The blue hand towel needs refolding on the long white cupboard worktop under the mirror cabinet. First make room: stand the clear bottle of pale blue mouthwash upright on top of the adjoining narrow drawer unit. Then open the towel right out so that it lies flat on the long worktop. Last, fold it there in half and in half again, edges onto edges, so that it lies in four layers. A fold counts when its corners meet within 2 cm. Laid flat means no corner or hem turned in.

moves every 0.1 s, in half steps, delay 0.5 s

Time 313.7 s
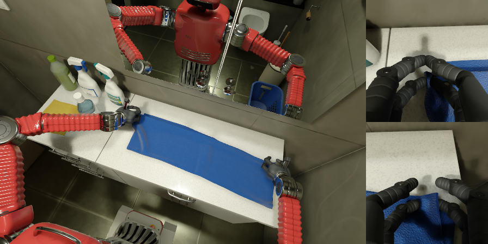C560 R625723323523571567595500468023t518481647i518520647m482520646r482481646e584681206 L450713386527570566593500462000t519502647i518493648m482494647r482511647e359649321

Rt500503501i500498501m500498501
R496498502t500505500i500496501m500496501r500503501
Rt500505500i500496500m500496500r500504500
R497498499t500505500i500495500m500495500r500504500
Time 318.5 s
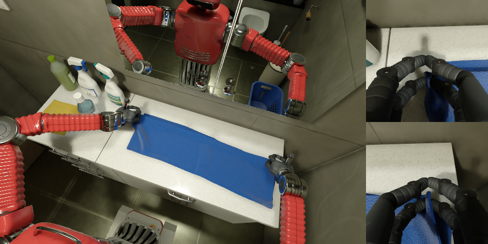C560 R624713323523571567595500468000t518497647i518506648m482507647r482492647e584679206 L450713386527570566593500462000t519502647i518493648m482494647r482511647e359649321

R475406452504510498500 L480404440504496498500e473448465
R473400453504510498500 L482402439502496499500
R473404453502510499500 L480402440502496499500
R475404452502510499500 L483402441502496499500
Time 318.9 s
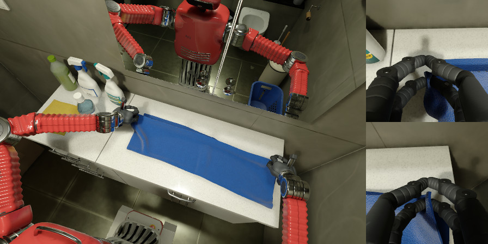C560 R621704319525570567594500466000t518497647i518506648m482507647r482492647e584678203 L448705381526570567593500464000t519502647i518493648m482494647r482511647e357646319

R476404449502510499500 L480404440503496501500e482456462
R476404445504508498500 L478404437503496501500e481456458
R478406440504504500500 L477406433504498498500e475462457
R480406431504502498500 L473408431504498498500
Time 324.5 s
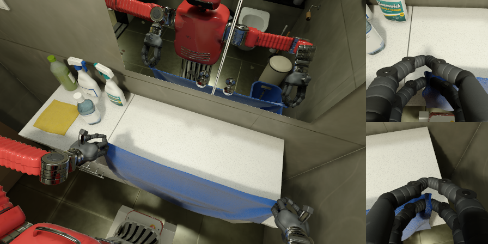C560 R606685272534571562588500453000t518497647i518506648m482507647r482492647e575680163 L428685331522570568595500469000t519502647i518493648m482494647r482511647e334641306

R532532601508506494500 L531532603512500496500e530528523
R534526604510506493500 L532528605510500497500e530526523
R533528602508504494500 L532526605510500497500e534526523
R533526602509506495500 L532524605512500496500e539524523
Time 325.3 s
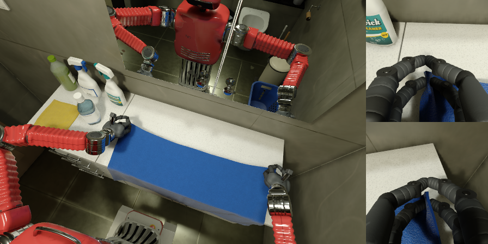C560 R619708312541560569586500449000t518497647i518506648m482507648r482492647e583676187 L441708370525560576595500469000t519502647i518493648m482494647r482511647e345658319

R523518569505502497500e485506575 L523516574508500498500
R521512561e482508570 L520512564
R521518557503500496500 L518512561504500498500
R519512553 L516510557505500497500e540512508
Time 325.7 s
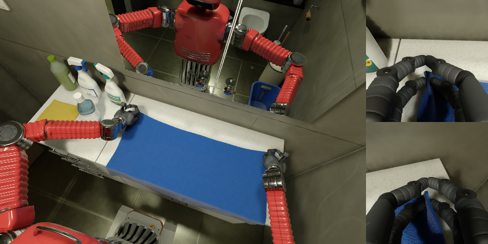C560 R626714333545555570584500446000t518497647i518506648m482507648r482493647e584677208 L448715391526555580595500469000t519502647i518493648m482494647r482511647e354664323

R513512543504502498500 L513510547e538514507
R509506527 L509502531e528512506
R506502515 L505502518e514506502
hold
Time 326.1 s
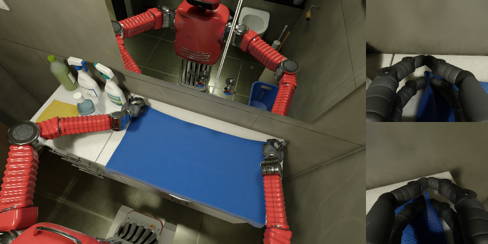C560 R630719346547552571584500445000t518497647i518506648m482507648r482493647e581678225 L453719405527552581595500469000t519502647i518493648m482494647r482511647e363669326

R500496500
hold
hold
hold
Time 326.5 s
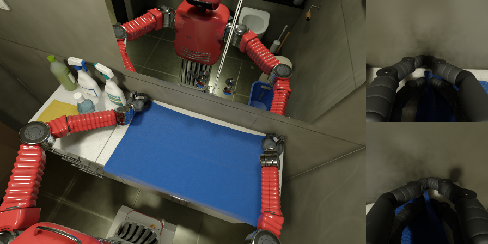C560 R634722356548550572583500445000t518497647i518506648m482507648r482493647e577681237 L456722415527550582595500469000t519502647i518493648m482494647r482511647e370671328

hold
hold
hold
hold
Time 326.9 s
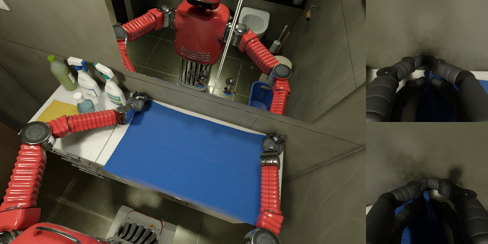C560 R634722357548550572583500445000t518497647i518506648m482507648r482493647e576681238 L456722416527550582595500469000t519502647i518493648m482494647r482511647e371671328

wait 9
R502496499 L497496499
R504496498t500525484m500462474r500537475 Lm500538474
R505496497t500518489i500471482m500471482r500529483 L496496500t500482489i500530482m500529482r500469483
R507498496t500508496i500486493m500485493r500515494 L494498501t500493495i500515492m500514493r500482493
R507498496t500495499i500501498m500500498r500500499 L492498502t500505500i500500499m500498499r500496499
R507498496t500498500i500500499m500498499r500502499 L490498503t500503500i500501499m500500499r500494499
R506498495t500496500i500503500m500501499r500499499 L489498501t500504500i500498500m500498499r500496499
R506498495t500498500i500502500m500501499r500502498 L489498501t500501500m500500499r500493498
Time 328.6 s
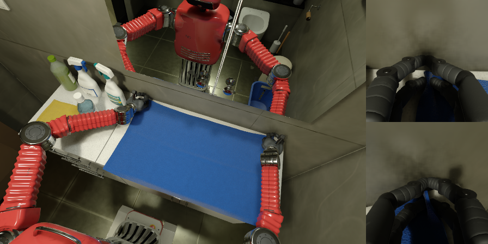C560 R634722357548550572583501445000t518497647i518506648m482507648r482493647e576681238 L456722416527550582595500469000t519502647i518493648m482494647r482511647e371671328

R507496496t500495500i500505500m500505499r500499498 L490498503t500504500i500496500m500497499r500496497
R507496496t500499500i500501500m500502499r500501499 L492496502t500501500i500499499m500499499r500495497
R505498497t500496500i500504500m500504500r500498499 L493498499t500504500i500496499m500496499r500499497
R504496495t500498500i500502500m500502500r500498500 L495494498t500501499i500499499m500499499r500499498
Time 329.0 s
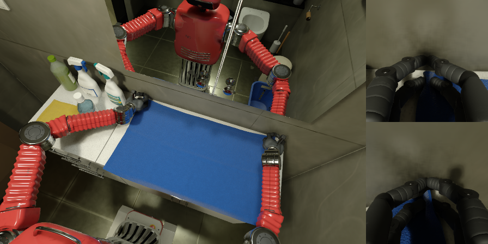C560 R635722357548550572583501445000t518493646i518507647m482508647r482490648e576681239 L455722416528550582595500468000t519506647i518493647m482492648r482512648e370671328

R503486492t500495500i500505500m500505501r500495501 L493486495t500504500i500496500m500495500r500503499
R499474485t500493500i500508500m500507501r500492501 L491476487t500507500i500493501m500494501r500508501
R494458476t500490500i500510500m500510501r500490501 L490460476t500510501i500490501m500491501r500512502
R491446469t500491500i500510500m500509500r500490500 L491448469t500511500i500489500m500490500r500513501
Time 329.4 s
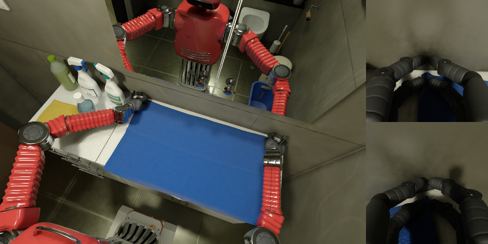C560 R637722356548550572583500445005t518489647i518510647m482511646r482489646e576681239 L453722417527550582595500469003t519509647i518490647m482489647r482510647e369671327

R490448472 L492446471
R492460477 L492458477
R495478487 L496476488
R497488495m500501500 Li500499500
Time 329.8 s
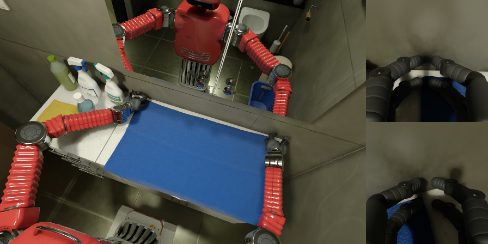C560 R638720355548550572583500445015t518484647i518515647m482516647r482485647e577680237 L452720416527550582595500469012t519514647i518486647m482485646r482512645e367670327

L499494498
hold
L499496498
hold
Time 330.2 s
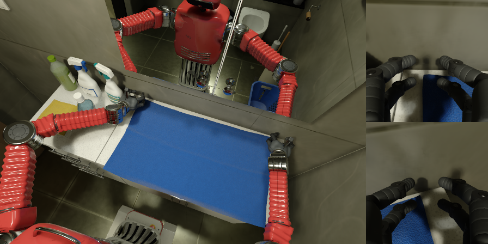C560 R636711349548550572583500445033t518476647i518524647m482524647r482475647e580676229 L450711411527550582595500469033t519525647i518476647m482476646r482524646e362665326

hold
hold
R493498481498502501500 L494496480500494500500
R487498462496506502500t500499500i500501500m500501500 L489496461497490499500i500499500r500501500
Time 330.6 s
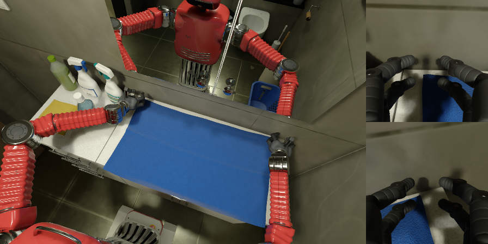C560 R636710349548550572583500445034t518475647i518525647m482525647r482475647e580676229 L450710410527550582595500469034t519525647i518475647m482475646r482525646e361665325

R477496433497512504500 L481496433493482499500e486484494
R466496412495518507500t500499500r500499500 L474498410490476498500t500501500i500499500m500499500
R460498397493520508500 L472500393490472498500
R457500392493522508500t500499500i500501500m500501500 L469500388488468499500t500501500i500499500r500501500e496484497
R457498392494522510500r500499500 L469500388487468500500
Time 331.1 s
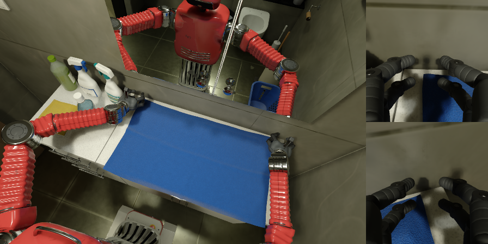C560 R635710348548551572583500444034t518475647i518525647m482525647r482475647e580676227 L449710409526550583595500470034t519525647i518475647m482475646r482525646e361665325

R457498392492522511500t500499500r500499500 L468498386487468500500t500501500i500499500m500499500
R456498390492522511500 L467498384488466499500e518484500
R456500390491522509500t500499500i500501500m500501500r500499500 L468500386488466499500t500501500i500499500m500499500r500501500e522484502
R460500392491522509500 L469500388487468500500e526486502
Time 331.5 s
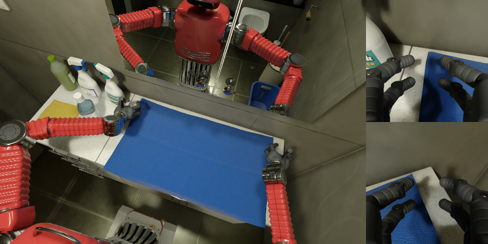C560 R629710330554555564576501435036t518474647i518526647m482526647r482474647e584675212 L444710392514554583599497485035t519526647i518474647m482474646r482525646e358662324

R458500389492522511500t500499500r500499500 L468500386487468500500t500501500i500499500m500499500r500501500e535464498
R456500390492522511500m500501500 L469500388487468500500e542434490
R457498392492522511500t500499500i500501500r500499500 L468498386487468500500t500501500i500499500m500499500r500501500e547422482
R460500392491522509500 L467500389487468500500e548416475
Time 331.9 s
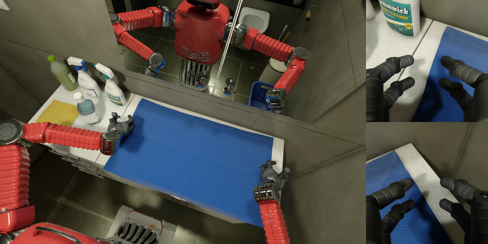C560 R620711307559561552565503424037t518473647i518526647m482526647r482474647e584676194 L437711368496561579600496509037t519527647i518474647m482474646r482526646e359659324

R463502402491520509500 L471500400488470499500e548420471
R471500423493516508500e483512459 L476500420491476500500e542434472
R480500449495512507500 L485500445491484500500e528454476
R490500476 L491500473494490501500e515474485
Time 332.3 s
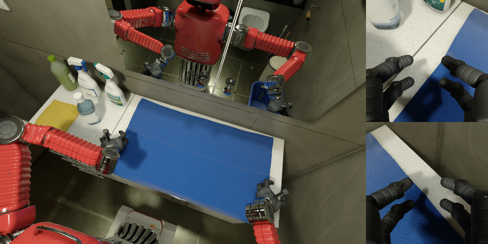C560 R611711284562568540552502415039t518472647i518527647m482527647r482473647e581677179 L430711344480568571595497531039t519528647i518473647m482473646r482527646e365651323

R495498491
L501498497
hold
R500498500
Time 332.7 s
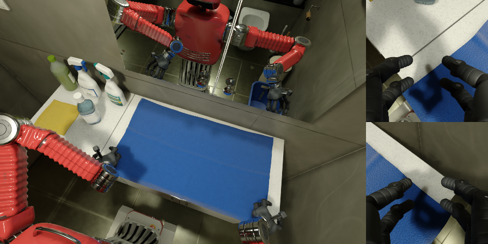C560 R603712264563573528540501408040t518472647i518528647m482528647r482472647e577679167 L423712323467572561587499549040t519528647i518472647m482472646r482528646e374635317

hold
hold
hold
hold
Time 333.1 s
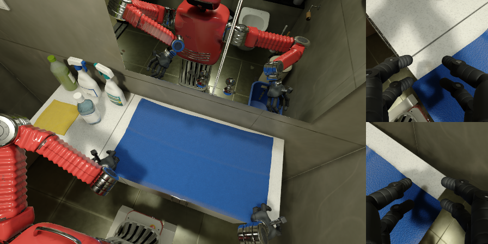C560 R602712260562574525537500407040t518472647i518528647m482528647r482472647e576680165 L422712320464574557585500553040t519528647i518472647m482472646r482528646e376632315

hold
L500500500
hold
L499498498
hold
R501504497m500501500r500499500 L498504496501500497500i500499500m500499500r500501500
R505516493503500501500 L495516494503500496500
R509530486505500502500 L488530490503500494500
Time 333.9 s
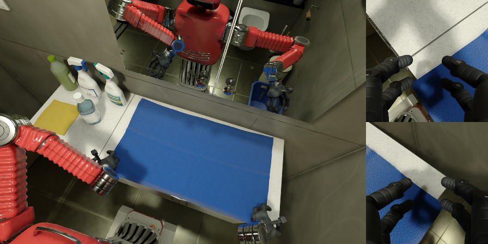C560 R602712260562574525537500407040t518472647i518528647m482528647r482472647e576680165 L422712320464574557585500553040t519528647i518472647m482472646r482528646e376632316

R510540484508500503500 L486540487505500493500
R508540485508500503500 L487540489503500494500
R504532491 L495532494
R502522499 L498522501
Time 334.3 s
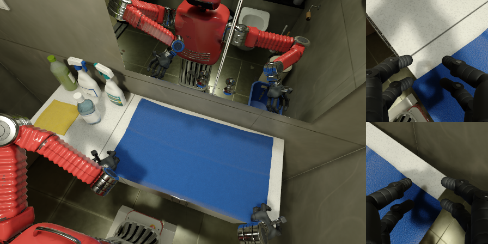C560 R602713260562574525537500407040t518472647i518528647m482528647r482472647e576680165 L422713320465574557585499553041t519528647i518472647m482472646r482528646e376632316

R502512508 L502510508
R505504513 L505504513
R506498520 L506500520
R508498523 L508498523e497500499
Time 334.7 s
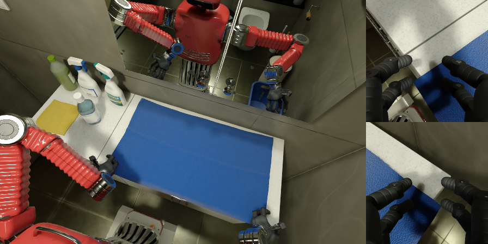C560 R604721258561574528537506407040t518472647i518528647m482529647r482471647e573680159 L420721318468574559585494553041t519528647i518471647m482471646r482529646e377636318

R507500521 L508498525r500501501e499498498
R505500513 L507498519
R505502509 L504502512
R504502507m500496500 Lm500505500
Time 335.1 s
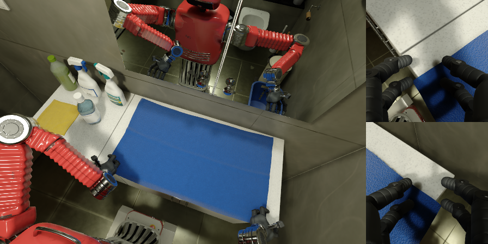C560 R605724260561574529537506407040t518472647i518528647m482529647r482472647e574680160 L420724320468574559585494553041t519528647i518471647m482471646r482528646e377639320

Rt500501500i500498500m500498500r500501500 L502502508t500498499i500502499m500502500r500499500
Rt500505499i500493499m500493499r500506499 Lt500500499i500501500m500507501r500501501
R503502505t500507498i500490497m500489498r500509498 Lt500498500i500502500m500501500r500499500
R503502505t500506498i500491497m500488498r500509498 L502502508t500498500i500503500m500505500r500496500
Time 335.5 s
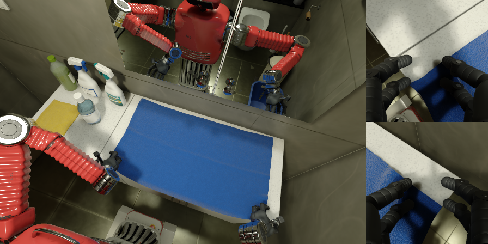C560 R606724263561574528536505407040t518472647i518528647m482532647r482472647e576679164 L421724324468574559585495553041t519528647i518471647m482467646r482528646e376639319

R502502508t500504499i500494498m500488498r500507499 Lt500494499i500508498m500510498r500491498
Rt500503500i500496500m500487498 L502504508i500508498
R500502509 Lt500495499i500507498m500512498r500494498
R501502511t500502500i500498500m500486498r500503500 L504502507i500504499m500513499r500496499
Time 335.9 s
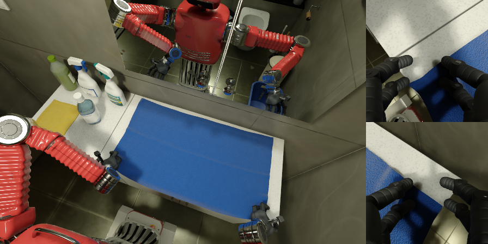C560 R606724263561574528536505407034t518475646i518524647m482534647r482474646e576679165 L422724324468574558585495553039t519527646i518472646m482466647r482527647e376639319

Rt500502500i500498500m500485498 L505502509t500497500i500503500
R501502511t500502500i500498500m500484498 Lm500514499r500497500
R501502511t500502500r500502500 L505502509t500498500i500502500
R499502512i500498500m500483498r500502500 L505502509t500498500i500502500m500516498r500498500
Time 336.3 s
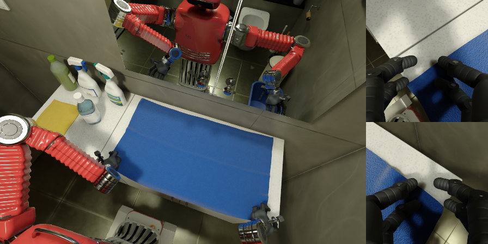C560 R606724263561574527536505407021t518480645i518517644m482533647r482482645e576679165 L422724324467574558585495553027t519522645i518479645m482464646r482519645e377639320

Rt500501500m500482497r500502499 L507502510i500502500r500498500
R499502512t500501500i500498499m500481497r500502499 Li500502500m500517498
R500502513t500501500 Lt500499500i500502500m500518498r500498500
L506504511t500499500
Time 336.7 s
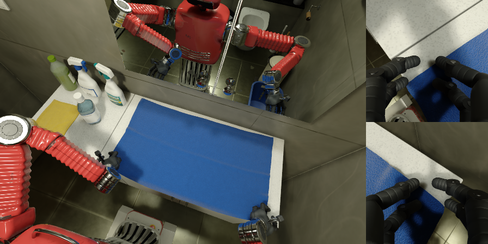C560 R606724263561574527536505407017t518482645i518515645m482535647r482484645e577679166 L422724324467574558585496553020t519519645i518483645m482464646r482516644e377639320

Rr500501500 Lt500499500m500519498
R500502513 L508504512t500499500i500501500r500499500
hold
Lm500521497
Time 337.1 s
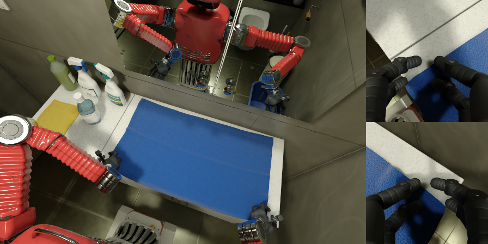C560 R605724264561574527536504407013t518484645i518513644m482536647r482486644e577679167 L423724324467574558585496553016t519517645i518485644m482462647r482514644e377639320

Lt500499500r500499500
Li500501500
L506502511
R502496512 L506496511
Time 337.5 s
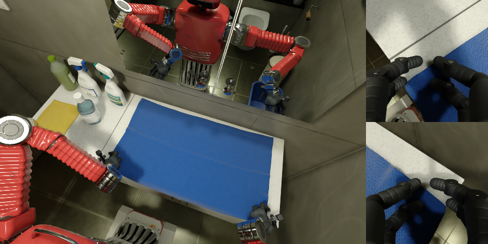C560 R605724264561574527536504407012t518485645i518512644m482537648r482487644e577679167 L423724325467574558585496553014t519516645i518486644m482461647r482513644e378639320

R501486515 L505488513m500522497
R503468519m500479496 L507470517r500499500
R505456513t500503500i500497500m500487498r500502500 L505458513t500497499i500503499m500512498r500496499
R503454505t500504499i500496499m500493498r500504499 L503454505t500495499i500505499m500507499r500495499
R502468504t500499502i500503503m500503503r500497503 L500466504t500501501i500498502m500497502r500503502
R502482504t500500502i500501503m500502503r500499503 L500482504t500500502i500499503m500499502r500501503
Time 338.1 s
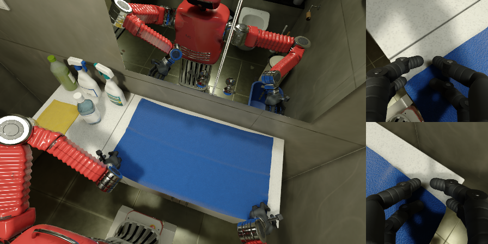C560 R605723264561575527536504407012t518485645i518512644m482537648r482487644e577679167 L423723325467574558585496553012t519515645i518487644m482461647r482512644e378639320

Rt500501502m500500503r500500503 Lt500500502i500500502m500500502
Rt500504501i500497501m500496501r500504501 Lt500497501i500503501m500503501r500497501
Rt500505500i500495500m500494500r500506500 Lt500496500i500505500m500504500r500495500
Rt500506500i500495500m500493500r500506500 Lt500495500i500505500m500505500r500495500
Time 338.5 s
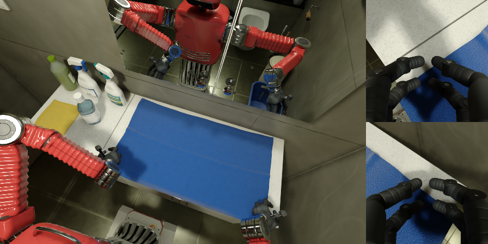C560 R606716267561574528537506407007t518487645i518510644m482515644r482488644e578678169 L424716328468574559585494553007t519512644i518489644m482484644r482509644e374635318

Rt500506500i500495500m500493500r500506500 Lt500495500i500505500m500505500r500495500
Rt500505500i500496500m500494500 L498498496t500496500i500504500m500505500r500497500
R498500496t500504498i500495498m500494497r500506497 L497500495t500496500m500505500
R499502494t500502498i500496498m500496498r500504498 L496502493t500504500i500496499m500499500r500507500
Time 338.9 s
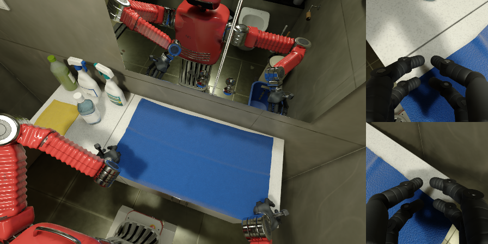C560 R606714268561574529537506407009t518487647i518512646m482516647r482487647e578678170 L424714328468574559585494553008t519512646i518489646m482483646r482510647e373634317

R499504489t500499499i500500499m500500499r500499499 L496504488t500506500i500495499r500508500
R498506488t500499500r500498500 L495504487t500502500i500498500m500501500r500504500
R498506488t500495500i500505500m500504500r500494500 L493504486t500503500i500496500m500498500r500504500
R496504488t500497500i500503500m500502500r500496500 L494504488m500498500e505496497
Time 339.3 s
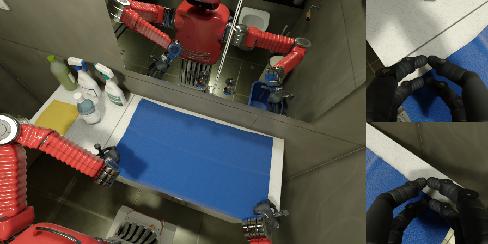C560 R606714268561574529537506407000t518494647i518507647m482509648r482494647e578678170 L424714328468574559585494553000t519507647i518493647m482489647r482505647e373635317

R496504488t500495500i500506500m500505500r500494500 L494504488t500506500i500494500m500494500r500506500
R498504488t500499500i500502500m500502500r500498500 L495504487t500501500i500498500m500498500r500501500
R498504488t500496500i500505500m500504500r500495500 L494506485t500504500i500496500m500496500r500504500
R498504488t500498500i500502500m500502500r500498500 L493506486t500502500i500498500m500498500r500502500
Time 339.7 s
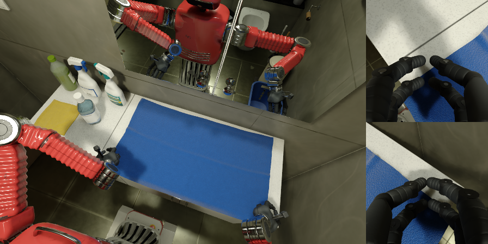C560 R606716266561574529537506407000t518493647i518507647m482508647r482493647e578678168 L424716326468574559585494553005t519511647i518490647m482489647r482511647e374635317

R499504489t500495500i500505500m500505500r500495500e497506490 L494504488t500505500i500495500m500495500r500505500
R498506488t500498500i500502500m500502500r500498500e497508490 L494504488t500501500i500498500m500498500r500502500
R498504488t500495500i500505500m500505500r500495500e497506490 L495504487t500504500i500496500m500496500r500504500
R498506488t500498500i500502500m500502500r500498500e495504491 L495506487t500502500i500498500m500498500r500502500
